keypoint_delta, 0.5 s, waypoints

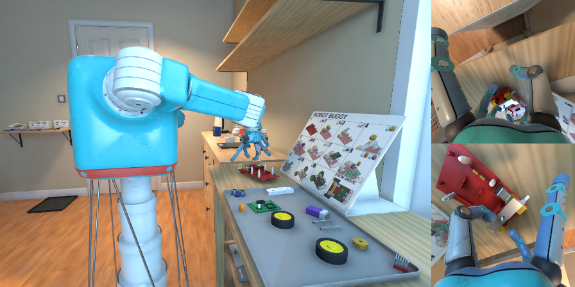R 151 236 943, 1 100 1, -38 0 92, 34, tips 0 -23 111, 91 0 113, 0 24 111, -94 0 111. L 184 201 1095, 0 100 0, 85 0 53, 33, tips 0 23 123, 95 0 109, 0 -23 123, -100 0 105. Base. Camera 1111, 0 17 98, 100 1 0

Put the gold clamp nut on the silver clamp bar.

R500479500498500504501500496t500500500i503500497m500500500r497500497 L500500500496500497504500502t500500499i503500497m500500500r500500500 B500500500
